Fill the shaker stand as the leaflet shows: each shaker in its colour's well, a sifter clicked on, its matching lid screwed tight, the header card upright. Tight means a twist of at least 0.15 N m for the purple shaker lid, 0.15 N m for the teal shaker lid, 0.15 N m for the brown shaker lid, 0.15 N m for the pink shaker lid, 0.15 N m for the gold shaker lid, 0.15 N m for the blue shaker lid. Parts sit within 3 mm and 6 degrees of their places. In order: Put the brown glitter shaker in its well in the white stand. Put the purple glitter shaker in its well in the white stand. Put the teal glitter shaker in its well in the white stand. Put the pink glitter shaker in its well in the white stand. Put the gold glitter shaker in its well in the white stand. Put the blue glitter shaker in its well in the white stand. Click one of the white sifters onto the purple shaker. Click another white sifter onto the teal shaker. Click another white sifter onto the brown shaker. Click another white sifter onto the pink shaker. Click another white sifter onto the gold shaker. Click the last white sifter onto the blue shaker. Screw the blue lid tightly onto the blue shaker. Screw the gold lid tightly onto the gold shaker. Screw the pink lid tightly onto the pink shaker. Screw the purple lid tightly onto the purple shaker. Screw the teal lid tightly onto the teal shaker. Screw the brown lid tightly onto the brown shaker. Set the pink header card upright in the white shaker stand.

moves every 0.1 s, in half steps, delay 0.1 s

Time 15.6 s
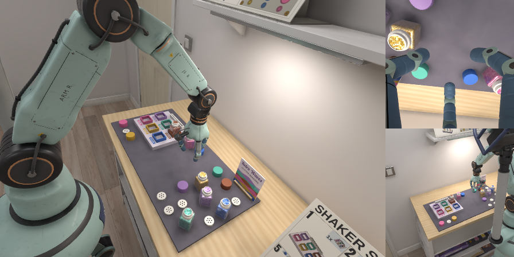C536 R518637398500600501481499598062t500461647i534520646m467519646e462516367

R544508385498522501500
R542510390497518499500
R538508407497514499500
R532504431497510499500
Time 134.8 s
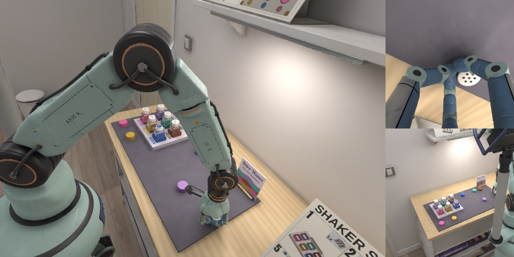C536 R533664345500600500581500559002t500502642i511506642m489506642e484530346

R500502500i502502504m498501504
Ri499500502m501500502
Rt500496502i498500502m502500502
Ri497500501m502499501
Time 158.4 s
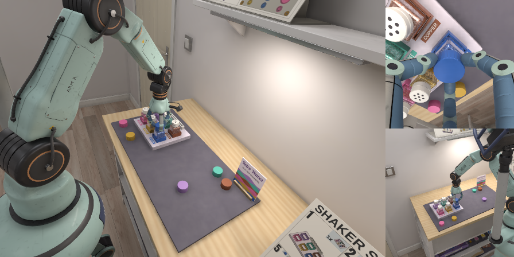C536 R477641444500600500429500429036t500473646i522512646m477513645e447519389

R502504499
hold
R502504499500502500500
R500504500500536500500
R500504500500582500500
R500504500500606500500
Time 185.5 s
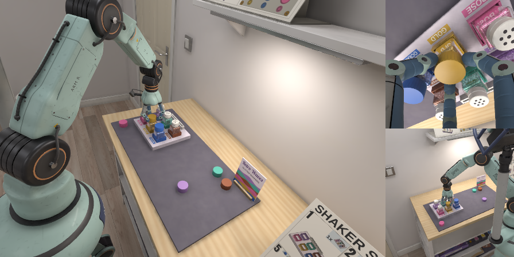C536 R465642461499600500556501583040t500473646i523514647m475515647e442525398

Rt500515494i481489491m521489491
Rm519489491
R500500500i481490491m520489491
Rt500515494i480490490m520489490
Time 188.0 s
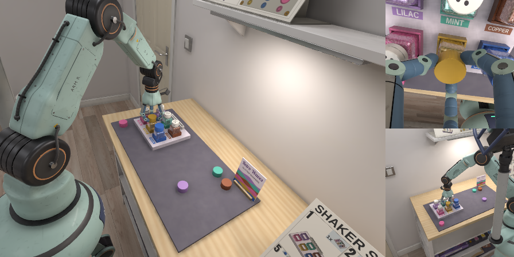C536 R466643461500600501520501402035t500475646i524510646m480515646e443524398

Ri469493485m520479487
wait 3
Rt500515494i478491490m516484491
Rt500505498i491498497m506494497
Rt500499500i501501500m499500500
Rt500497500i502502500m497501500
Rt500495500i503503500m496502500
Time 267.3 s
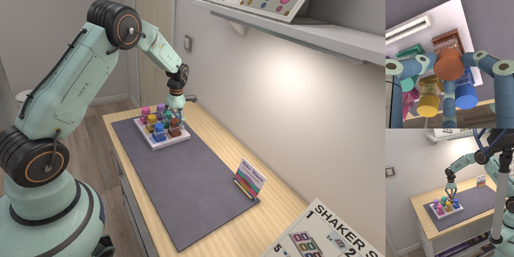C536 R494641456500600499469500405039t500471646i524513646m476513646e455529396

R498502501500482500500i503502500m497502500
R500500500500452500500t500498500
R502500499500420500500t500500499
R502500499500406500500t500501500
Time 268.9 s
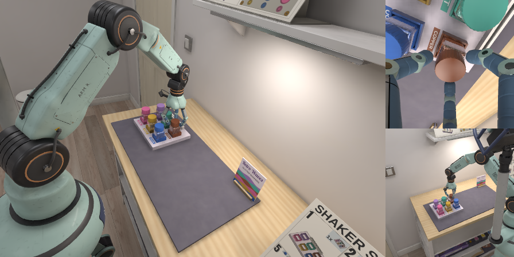C536 R494641456500600500585499553052t500466646i529516646m471517646e455529396

hold
R500500500
hold
Rt500505500i495497499m504498500
hold
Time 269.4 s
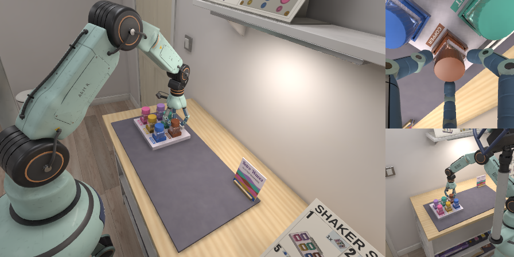C536 R495641456500600500575499566053t500466647i530517647m470517646e455529396

Rt500505500i495497500m504498500
Rt500505500i496498500m504498500
Rt500505500i496498500m504498500
Rt500505500i496498500m504498500
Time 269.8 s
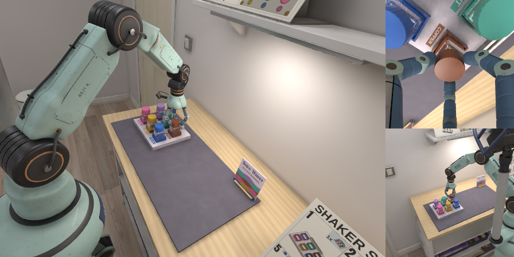C536 R495641456500600500575499566042t500472647i525514647m474515646e455529396

Rt500501500i499499500m501499500
Rt500509496i489493495m511493495
Rt500517492i479488489m520488489
Rt500522489i473484484m526485485
Rt500521490i474485485
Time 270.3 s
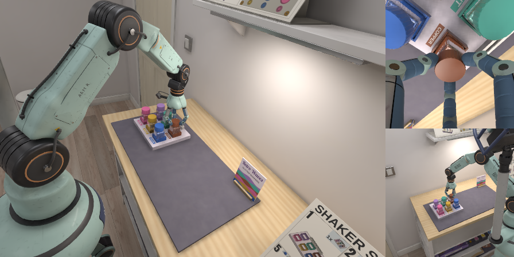C536 R495641456500600500575500566037t500475646i523513646m477514646e455529396

R500498500500506500500
R500498500500544500500t500520491
R500500500500586500500
R503500501500604500500
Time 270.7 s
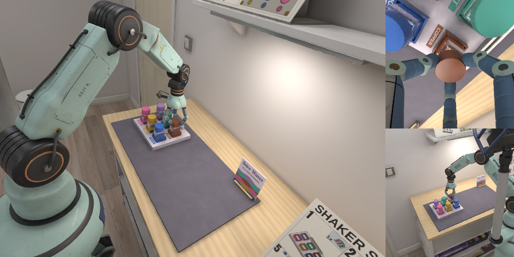C536 R495641456500600500583500555036t500475646i523513646m478514646e455529396

R503500501500608500500
R500498500500608500500
R500498500500608500500
R500498500500608500500
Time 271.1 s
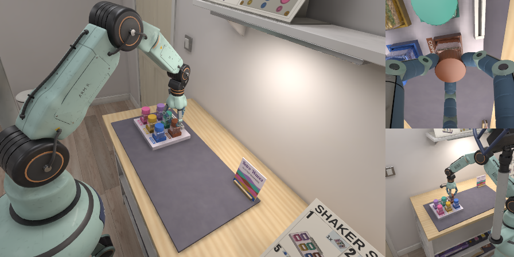C536 R495641456500600500598500479036t500475646i523513646m478514646e456530396

R500500500500604500500
R502500499499580498500
R502500499499558498500
R502502499500546500500
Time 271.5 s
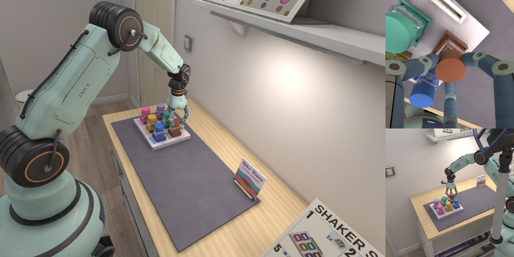C536 R495641456500600499559500419035t500475646i523513646m478514645e456530396

R502502499500544500500m524484487
R502502499500544500500
R500502500500544500500i472487485m522483487
R500502500499544498500
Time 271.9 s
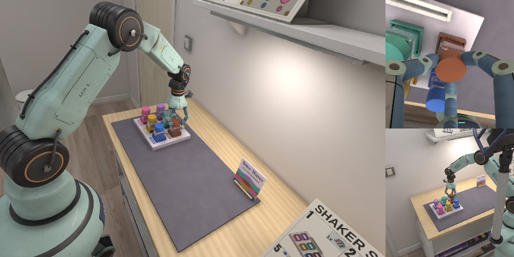C536 R495641456500600500528500404035t500475646i524512646m479515645e456530396

R500502500499544498500
R502502499500534500500i471489485m521482487
R502500499500522500500
R500500500500500500500
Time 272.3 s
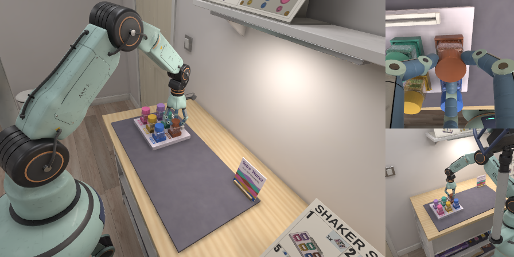C536 R495642456500600500499500400035t500475646i524511646m480515645e456530396

Ri470491485m519480488
hold
hold
hold
Rt500519491i471490485m519482488
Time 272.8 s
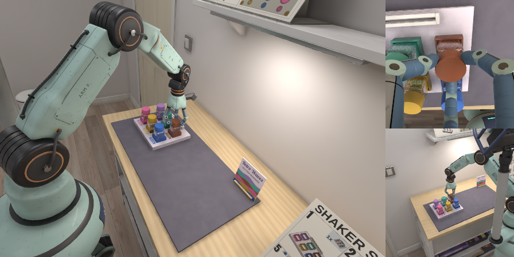C536 R495641456500600500499500400036t500475646i525511646m479515645e456530396

Rt500509497i485495495m509491496
Rt500499500i500500501m500500501
Rt500498500i502501500m498501500
Rt500496500i503502500m496502500
Rt500492500i506505499m492503500
Rt500492500i505506499m491502500
Ri503504500m494501500
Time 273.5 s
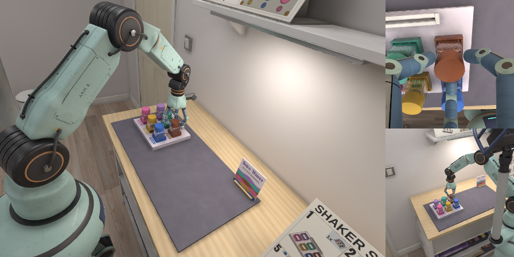C536 R495642456500600499499499400049t500468646i530514646m474518646e456530396

Ri501502500
R505480496
R513450488500498500500i500501500
R538446465500484500500
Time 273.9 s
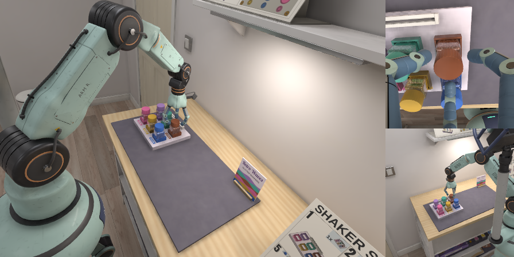C536 R496638456500600500499500400056t500464646i531517646m469519646e456529396

R566466434500462500500
R585484418500442500500
R596488411500430500500
R597490409500424500500
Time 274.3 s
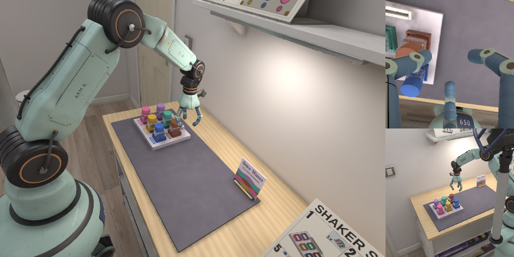C536 R511631441500600500531500405056t500464646i531518646m469519646e459525387

R592492408500420500500
R590492409498416501500
R588492413497416499500
R586490415499416498500
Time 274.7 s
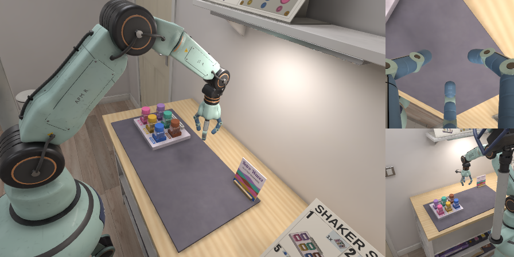C536 R531629422499600500580501439056t500464646i531518646m469519646e468525379

R586488420500416500500
R588490419500416500500
R588492419499418498500
R587490417499422498500
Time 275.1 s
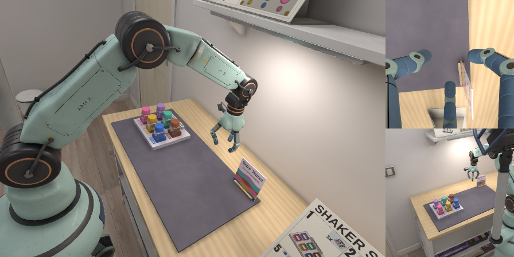C536 R550627404499600500600501498056t500464646i531518646m469519646e477529371

R588490414499428498500
R582494421499440498500
R569494435500456500500
R544496459500474500500
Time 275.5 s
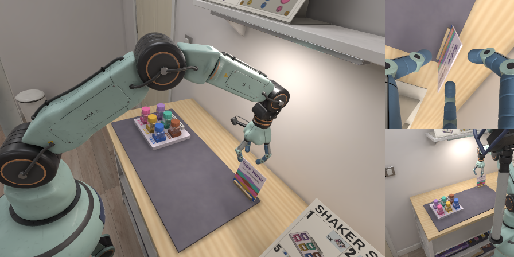C536 R568625386500600500589500546056t500464646i531518646m469519646e487537364

R517498482499490498500
R501500497
hold
Ri499500500
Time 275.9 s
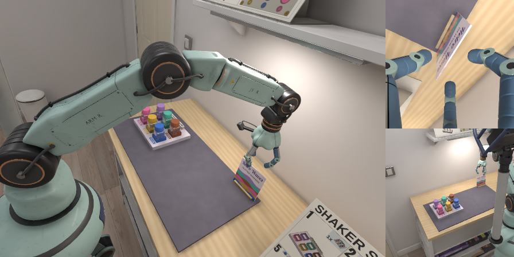C536 R572625383500600500585500552056t500464646i531518646m469519646e491541361

R501518502500498500500t500504500i496498500m507495500
R502544504
R501558502500498500500t500504500i496498500m503498500
R501558497t500504500i496498500m503498500
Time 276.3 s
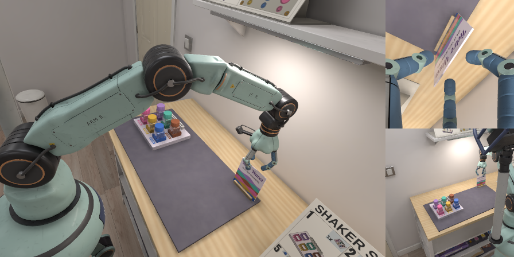C536 R572631383500600500585500553047t500468646i528516646m475515646e491543362

R501540497t500504500i496498500
R499518498t500504500i497498500
Rt500505499i493496498m506496498
Rt500499500i500499500m500500501
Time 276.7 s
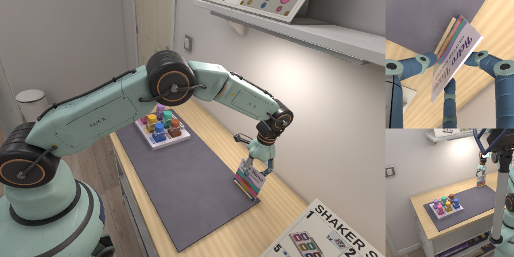C536 R572638382500600500584500554039t500472646i524514646m477514646e493546362

Rt500506498i491495497m509495497
Rt500503501i498499501m502499501
Ri498499501m503499501
Rt500502502i499499502m501500502
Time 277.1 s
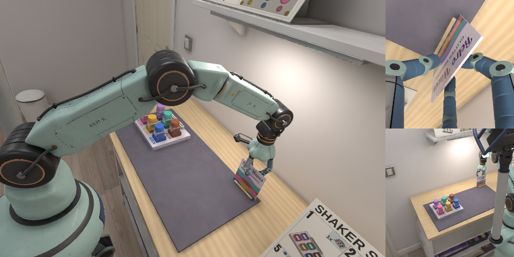C536 R572638382500600500584500554028t500477646i519511645m482510645e493546362

Rt500504501i497498501m503498501
Rt500505500i496498500m504497500
Rt500506500i495497500m505497500
Rt500506500i495497500m505497500
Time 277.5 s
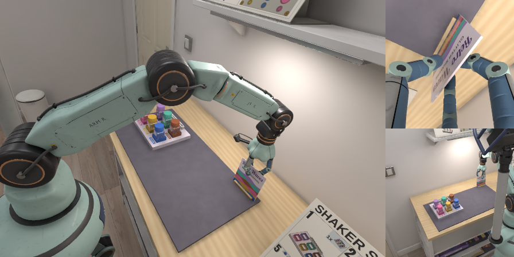C536 R572638382500600500584500554021t500481647i516509647m485509647e493546362

Rt500506500i496497500m505497500
Rt500506500i495497500m505497500
Rt500506500i495497500m505497500
Rt500506500i495497500m505497500
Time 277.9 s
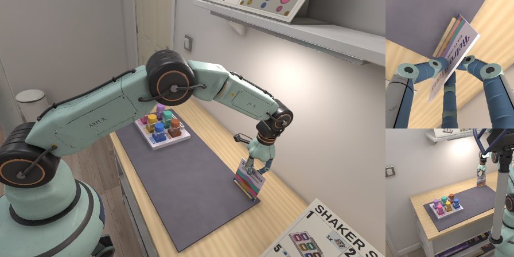C536 R572638382500600500584500554008t500488647i511506647m490506647e493546362

Rt500501499i499499499m506496499
Rt500506497i493496496m507495496
Rt500514492i485490490m515490489
Rt500521488i478487484m521486483
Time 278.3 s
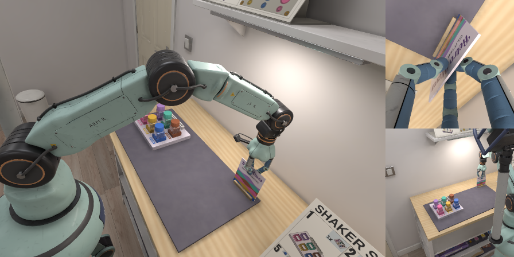C536 R572638382500600500584500554002t500490647i507505646m494505647e493546362

Rt500521487i479486484m521486482
hold
R497484508m521485483
R490458519t500520488m520485483
R471448544
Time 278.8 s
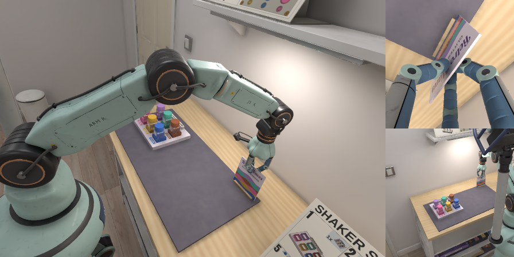C536 R572636384500600500584500554000t500491647i506504646m495504646e493545362

R447456571
R431472586497500499500
R428484590
R428492590i479487483
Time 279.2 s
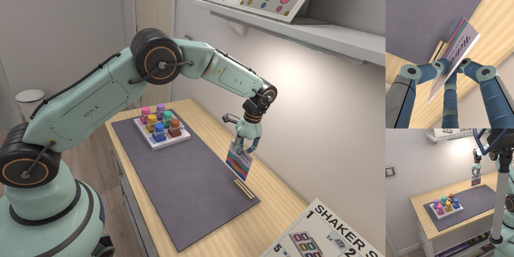C536 R560627399501600499584500554000t500491647i506504646m495504646e485536368

R427494592498500501500
R428496594497500499500
R431494595
R431496595497500499500
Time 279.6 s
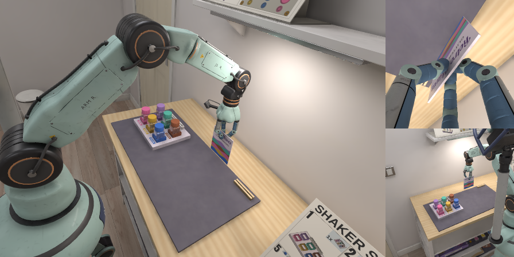C536 R544626419502600497584500554000t500491647i505504645m495504646e476531377

R430496593m520484483
R430496593
R431494595499498498500
R430492598497498499500
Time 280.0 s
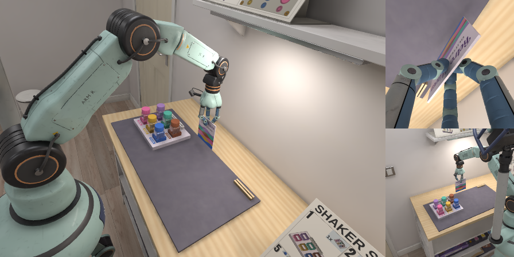C536 R529625439503600496584500554000t500491647i505504645m495504646e469531386

R430490598497500499500
R431494595
R432498592500500500500
R430500589498500501500
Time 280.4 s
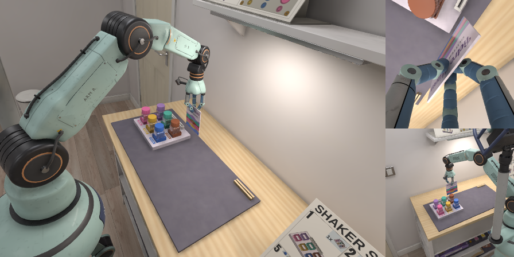C536 R514624461504600494584500554000t500491647i505504645m495504646e462534397

R428498588497500499500m519483483
R435502580
R450508563
R469508541
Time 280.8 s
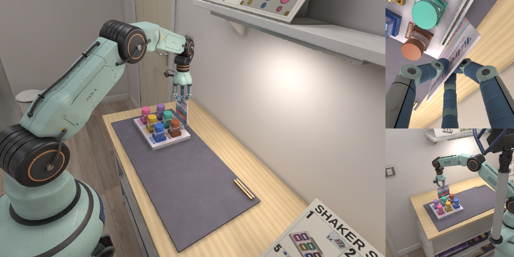C536 R499624479505600492584500554000t500491647i505504645m495504646e456542408

hold
hold
hold
R500500500
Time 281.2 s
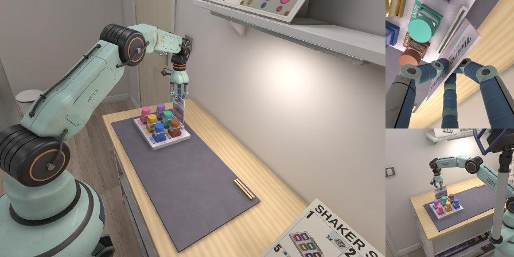C536 R496625482505600493584500554000t500491647i505504645m495504646e454545411

hold
R494502500494500496500
R492506501491500493500
R490506502489500494500
R492506501491500495500
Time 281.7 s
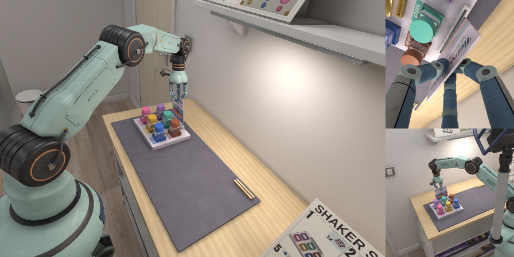C536 R496625482507599489584500554000t500491647i505504645m495504646e453546412

R496510500t501521487m518483483
R498512501
R498510505
R495506509
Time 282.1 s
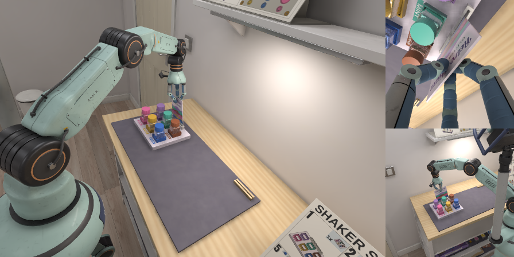C536 R494627482510598485584500554000t500491647i505504645m494504646e452548414

R495504509
R499506503503500501500
R502510499
R503510497503500501500
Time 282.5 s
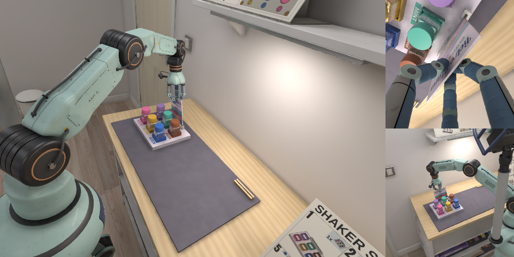C536 R494629483509599486584500554000t500491647i505504645m494504646e452550415

R503510497503500503500t501521487m518482484
R505508496506500504500
R506508493506500504500
R507508491506500504500
